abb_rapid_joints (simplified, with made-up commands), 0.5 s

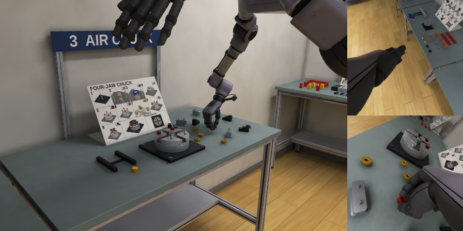R joints -41 42 58 140 -37 -118, 14 -507 886, -6 5 -100, 92 38 -4, 10, tips 15 33 124, 22 61 126, 5 55 124, -11 40 62, -27 37 57. L joints 21 46 134 57 -113 81, 447 331 1402, -6 -50 -87, -78 -52 35, 29, tips 55 -104 74, 30 -143 97, 5 -154 102, -20 -144 98, -44 -120 88. Torso joints 768. Base. Camera 556 882 1410, -22 -93 -30, -97 23 1
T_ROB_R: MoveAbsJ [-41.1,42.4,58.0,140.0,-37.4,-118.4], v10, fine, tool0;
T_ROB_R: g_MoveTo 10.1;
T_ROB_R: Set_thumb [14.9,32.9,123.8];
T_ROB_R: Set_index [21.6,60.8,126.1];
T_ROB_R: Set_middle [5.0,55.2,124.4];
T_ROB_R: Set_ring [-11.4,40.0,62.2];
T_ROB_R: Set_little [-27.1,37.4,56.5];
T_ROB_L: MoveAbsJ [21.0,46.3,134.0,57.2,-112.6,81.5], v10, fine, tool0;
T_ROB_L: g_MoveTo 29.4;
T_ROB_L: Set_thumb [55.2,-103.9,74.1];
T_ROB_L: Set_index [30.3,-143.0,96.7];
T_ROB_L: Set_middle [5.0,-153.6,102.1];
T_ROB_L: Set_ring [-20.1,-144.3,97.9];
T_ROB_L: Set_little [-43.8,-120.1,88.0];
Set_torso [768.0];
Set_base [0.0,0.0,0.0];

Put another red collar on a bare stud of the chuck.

T_ROB_R: MoveAbsJ [-51.8,45.1,91.6,102.7,-29.6,-73.6], v300, fine, tool0;
T_ROB_R: g_MoveTo 0.0;
T_ROB_R: Set_thumb [15.9,39.9,121.8];
T_ROB_R: Set_index [20.6,52.7,123.6];
T_ROB_R: Set_middle [5.0,53.2,123.4];
T_ROB_R: Set_ring [-11.4,41.0,58.1];
T_ROB_R: Set_little [-27.1,38.4,52.7];
T_ROB_L: MoveAbsJ [21.0,46.3,134.0,57.1,-112.6,81.5], v10, fine, tool0;
T_ROB_L: g_MoveTo 29.1;
T_ROB_L: Set_thumb [55.2,-103.9,74.2];
T_ROB_L: Set_index [30.7,-142.6,97.5];
T_ROB_L: Set_middle [5.0,-153.3,102.3];
T_ROB_L: Set_ring [-19.9,-144.2,98.2];
T_ROB_L: Set_little [-44.4,-122.3,85.1];
Set_base [0.1,0.0,0.0];
